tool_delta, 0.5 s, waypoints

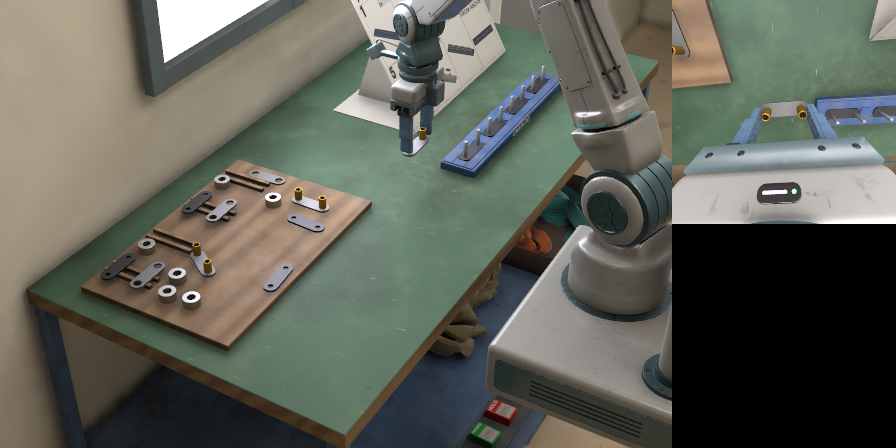R 125 957 1616, 0 100 0, 52 0 85, 63. Base. Camera 1058, -1 58 82, 100 2 0

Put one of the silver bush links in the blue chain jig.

R454652507500500500490 B500500500
